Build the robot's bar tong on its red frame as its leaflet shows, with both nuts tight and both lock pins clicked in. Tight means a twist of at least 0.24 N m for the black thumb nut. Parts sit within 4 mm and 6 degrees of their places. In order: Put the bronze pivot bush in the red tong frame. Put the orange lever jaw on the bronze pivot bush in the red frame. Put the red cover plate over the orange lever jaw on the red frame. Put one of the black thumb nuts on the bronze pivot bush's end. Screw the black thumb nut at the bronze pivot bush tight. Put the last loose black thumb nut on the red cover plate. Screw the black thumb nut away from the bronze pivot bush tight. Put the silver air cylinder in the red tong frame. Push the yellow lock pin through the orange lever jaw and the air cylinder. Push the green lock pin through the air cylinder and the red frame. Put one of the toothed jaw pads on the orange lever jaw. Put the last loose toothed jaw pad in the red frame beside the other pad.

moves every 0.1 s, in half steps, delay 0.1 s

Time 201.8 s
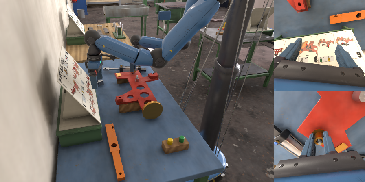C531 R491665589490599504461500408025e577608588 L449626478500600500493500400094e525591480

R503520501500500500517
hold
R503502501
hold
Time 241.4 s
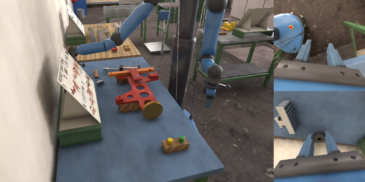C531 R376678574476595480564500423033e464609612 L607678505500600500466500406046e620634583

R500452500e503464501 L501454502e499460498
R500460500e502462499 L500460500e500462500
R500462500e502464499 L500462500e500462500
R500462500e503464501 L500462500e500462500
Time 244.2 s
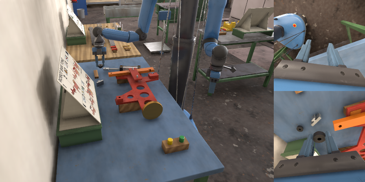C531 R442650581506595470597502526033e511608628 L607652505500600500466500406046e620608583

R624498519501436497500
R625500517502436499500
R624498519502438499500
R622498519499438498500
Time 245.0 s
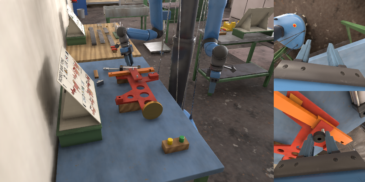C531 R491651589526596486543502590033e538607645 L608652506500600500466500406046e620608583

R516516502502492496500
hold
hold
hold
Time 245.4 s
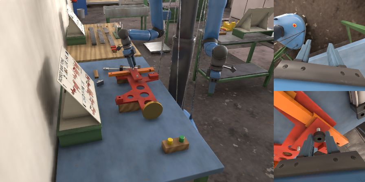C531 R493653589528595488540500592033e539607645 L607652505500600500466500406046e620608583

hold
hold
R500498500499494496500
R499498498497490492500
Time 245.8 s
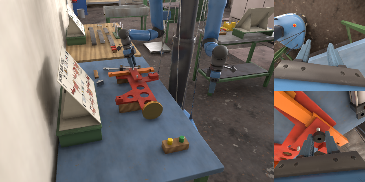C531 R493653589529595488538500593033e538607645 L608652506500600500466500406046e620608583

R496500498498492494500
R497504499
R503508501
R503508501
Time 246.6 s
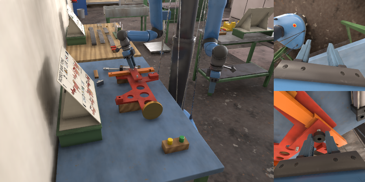C531 R492655589532594489535500594033e537607644 L607652506500600500466500406046e620608583

R502504499
R502508499
R502506499
R502506499499500498517
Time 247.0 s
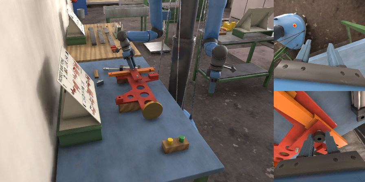C531 R492656589532594489534500594033e537607644 L607652506500600500466500406046e620608583

hold
hold
hold
hold
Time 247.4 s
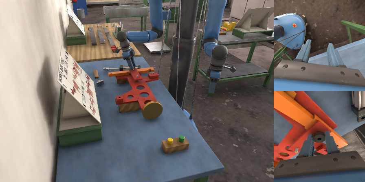C531 R492656589532594488534500594044e537607644 L607652506500600500466500406046e620608583

hold
R500500500499498503500
R499500503502486511500
R499500503505474518500
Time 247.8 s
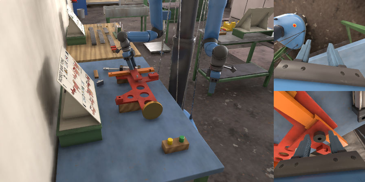C531 R493657589530595491530500595050e537607644 L608652505500600500466500406046e620608583

R498502501505468521500
R497502502503466522500
R497500502503466522500
R497502499500466522500
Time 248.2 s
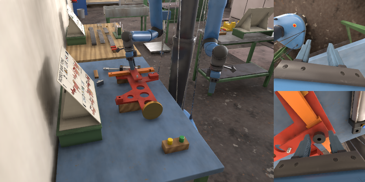C531 R492657589514599499505500600050e537606648 L608652505500600500466500406046e620608583

R499502498497466521500
R499500498497470521500
R498500501499482513500
hold
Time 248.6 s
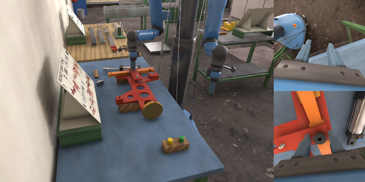C531 R491657589500600500483500599050e538605654 L608652506500600500466500406046e620608583

hold
hold
R500500500500500500475
hold
hold
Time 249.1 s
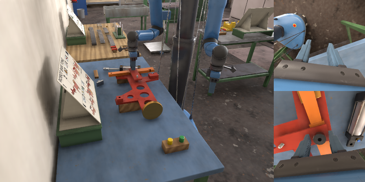C531 R491657589500600500483500599050e538605654 L607652505500600500466500406046e620608583

hold
hold
hold
hold
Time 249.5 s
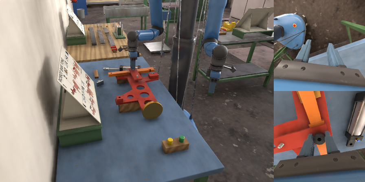C531 R491657589500600500483500599032e538605654 L607652506500600500466500406046e620608583

hold
R502498499500526500500
R502498499500570500490
R500498500500600500500
R500498500500608500500
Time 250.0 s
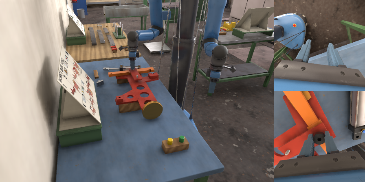C531 R492657589500600500529500596031e538605654 L607652506500600500466500406046e620608583

R500498500500608500500
R500498500499608498500
R500498500500608500500
R500498500500610500500
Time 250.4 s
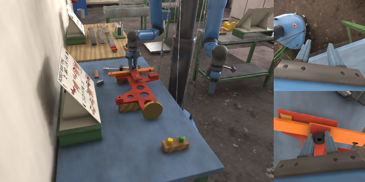C531 R492657589500600500590500543031e538605654 L607652505500600500466500406046e620608583

R500500500500610500500
R500500500500608500500
R502500499500608500500
R500500500500610500500
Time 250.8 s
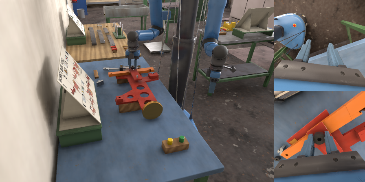C531 R492657589500600500592500461031e538605654 L607652506500600500466500406046e620608583

R500500500500610500500
R500500500500608500500
R500500500500608500500
R500500500500610500500
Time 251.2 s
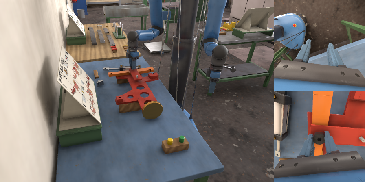C531 R491658589500600500532500405031e538605654 L608652506500600500466500406046e620608583

R500500500500610500500
R502500499500608500500
R502500499500608500500
R502500499499610498500
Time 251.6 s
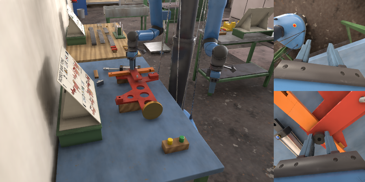C531 R491658589500600500450500413031e538605654 L607652506500600500466500406046e620608583

R502500499500610500500
R502500499500608500500
R502500499499608498500
R502500499500610500500
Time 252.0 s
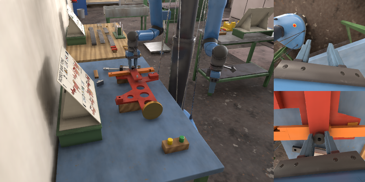C531 R491658589500600500402500479031e538605654 L607652506500600500466500406046e620608583

R502500499500610500500
R500500500499602498500
R499500498499564498500
hold
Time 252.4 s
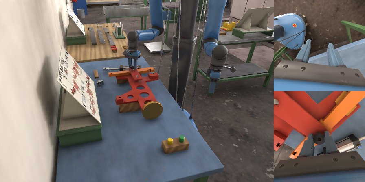C531 R491658589500600500412500547031e538605654 L608652506500600500466500406046e620608583

hold
R499500498500500500500
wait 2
R499500498500500500515
R499500498500500500511
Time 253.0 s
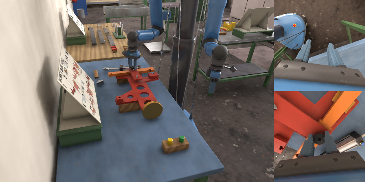C531 R491658589500600500412500548031e538605654 L608652506500600500466500406046e620608583

hold
R500500500
hold
hold
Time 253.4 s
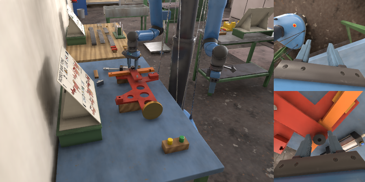C531 R491658589500600500412500548042e538605654 L607652505500600500466500406046e620608583

R501500502500474500500
R498500501500426500500
R498500501500394500500
R500500500500386500500
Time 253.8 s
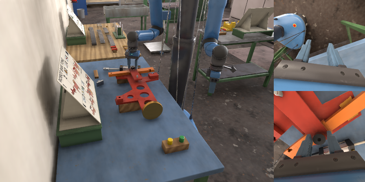C531 R491658589500600500400500501042e538605653 L608652506500600500466500406046e620608583

R500500500500386500500
R500498500499386498500
R500498500499386498500
R500500500498386501500
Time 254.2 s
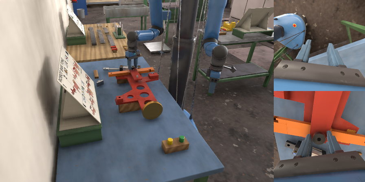C531 R491658589501600500436500424042e538605653 L607652506500600500466500406046e620608583

R500500500498386501500
R500500500500386500500
R500500500500386500500
R500500500500386500500
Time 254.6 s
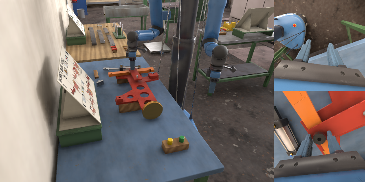C531 R491658589500600500518500402042e538605653 L608652506500600500466500406046e620608583

R500500500500384500500
R500500500498384501500
R500500500498386501500
R501500502501386502500
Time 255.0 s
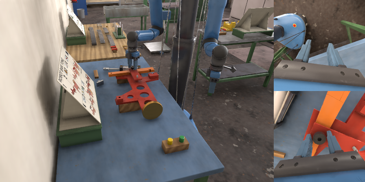C531 R491658589500600499588499452042e538605654 L607652506500600500466500406046e620608583

R500500500501386502500
R500500500500386500500
R498498501500386500500
R498498501500386500500
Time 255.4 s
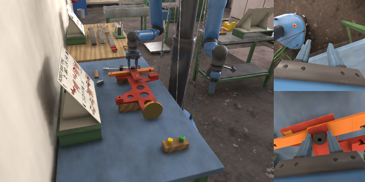C531 R491658589500600500593500538042e538605653 L607652506500600500466500406046e620608583

R500500500500386500500
R502500499498386501500
R502500499498386501500
R500500500500386500500
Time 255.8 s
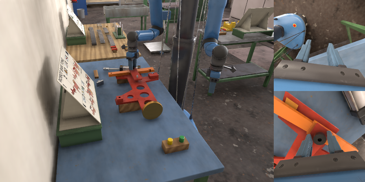C531 R491658589500600499530501595042e538605654 L607652506500600500466500406046e620608583

R500500500500384500500
R500500500500384500500
R500500500500412500500
R500498500500460500500
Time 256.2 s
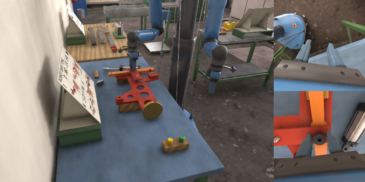C531 R491658589501600500451500587042e538605653 L607652506500600500466500406046e620608583

hold
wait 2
R498500501500500500484
hold
R500500500
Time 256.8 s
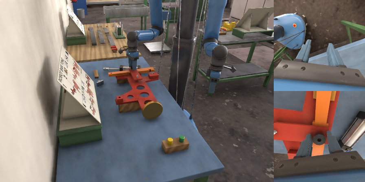C531 R491658589501600500448500585042e538605653 L607652506500600500466500406046e620608583

hold
hold
hold
R500500500500526500500
R501500502500572500490
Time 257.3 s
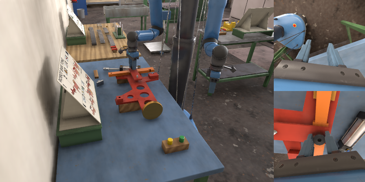C531 R491658589501600500450500587033e538605653 L608652506500600500466500406046e620608583

R503500501500604500500
R503500501500612500500
R502500499500612500500
R502500499500612500500
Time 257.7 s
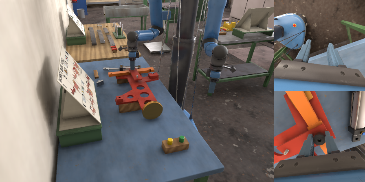C531 R491658589500600499525500597033e538605654 L607652506500600500466500406046e620608583

R502500499500612500500
R502500499500612500500
R501500497500614500500
R501500497499614498500
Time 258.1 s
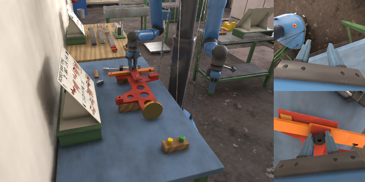C531 R491658590500600500590500543033e538605654 L607652506500600500466500406046e620608583

R501500497499612498500
R499500496499612498500
R499500496499612498500
R501500497499612498500
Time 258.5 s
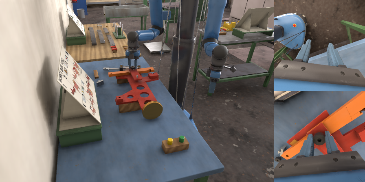C531 R492658589500600500591500459033e538605654 L608652506500600500466500406046e620608583

R499500498499612498500
R499500498499614498500
R498500497499614498500
R497500499499612498500
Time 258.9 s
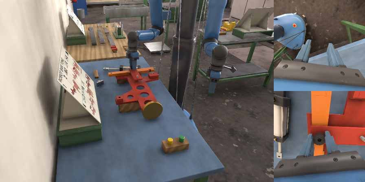C531 R492658589500600500527500404033e538605654 L608652505500600500466500406046e620608583

R497500499500612500500
R497500499500612500500
R497500499500612500500
R497500499500614500500
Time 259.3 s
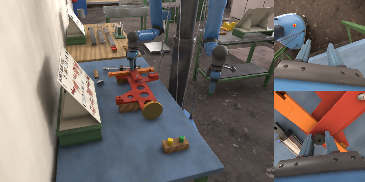C531 R491658589500600500444500417033e538605654 L608652505500600500466500406046e620608583

R498500501500614500500
R498500501500612500500
R498500501502612499500
R499500503502614499500
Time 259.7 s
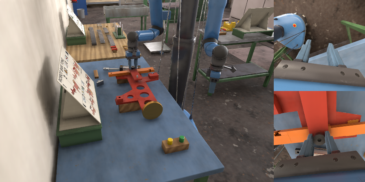C531 R491658589500600500401500489033e538605654 L608652505500600500466500406046e620608583

R499500503500586500515
R499500503500540500509
hold
hold
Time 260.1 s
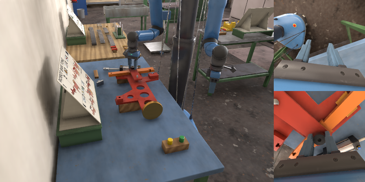C531 R491658589500600499408500539033e538605654 L608652505500600500466500406046e620608583

hold
hold
R502498499500474500500
R502500499500426500500
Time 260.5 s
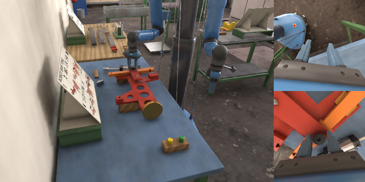C531 R491658589500600500407500537042e538605654 L607652506500600500466500406046e620608583

R502500499500394500500
R500500500500386500500
R500500500500386500500
R501500502500386500500
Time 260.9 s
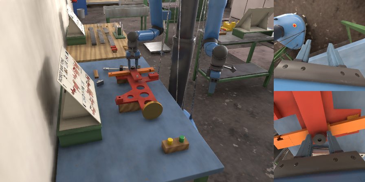C531 R491658589500600500409500459042e538605654 L608652506500600500466500406046e620608583

R501498502500386500500
R498498501500386500500
R500500500500386500500
R500500500500386500500
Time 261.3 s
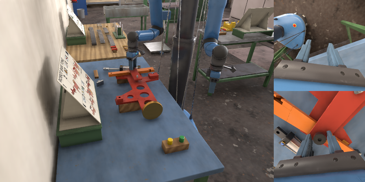C531 R491658589500600500473500404042e538605654 L608652506500600500466500406046e620608583

R500500500500386500500
R500500500498386501500
R500500500498386501500
R500500500500386500500
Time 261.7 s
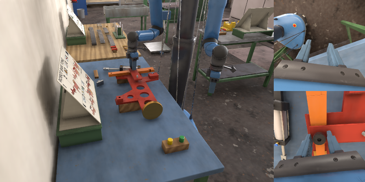C531 R492658589500600499557500418042e539605654 L607652506500600500466500406046e620608583

R500500500500384500500
R500498500500386500500
R500498500500386500500
R497500499500386500500
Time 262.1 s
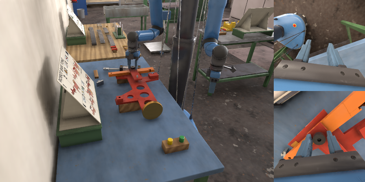C531 R492658589500600499600500493042e538605654 L608652506500600500466500406046e620608583

R498500501501386502500
R500498500499384503500
R500498500498384501500
R501500502500386500500
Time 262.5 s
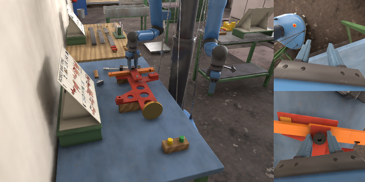C531 R491658589500600499568500573042e538605654 L607652506500600500466500406046e620608583

R501500502500386500500
R500500500500386500500
R499500498500386500500
R499500498500386500500
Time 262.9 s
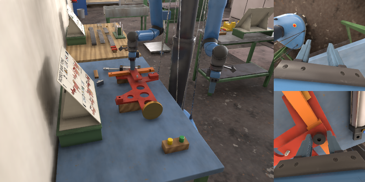C531 R491658589501600500487500599042e538605653 L608652506500600500466500406046e620608583

R500500500498412501500
R502500499498460501500
R500498500500490500500
R500498500
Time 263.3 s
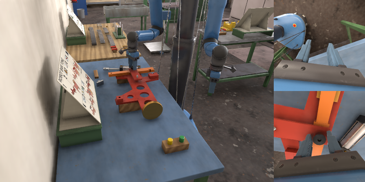C531 R491658589500600499440501580042e538605654 L607652506500600500466500406046e620608583

R500500500
R500500500500502500484
hold
hold
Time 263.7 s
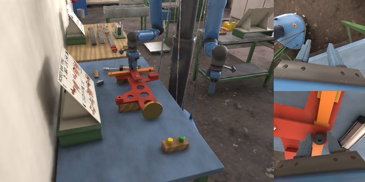C531 R491658589501600500440501580035e538605654 L607652506500600500466500406046e620608583

hold
hold
hold
R503500501500526500500
R503500501500572500490
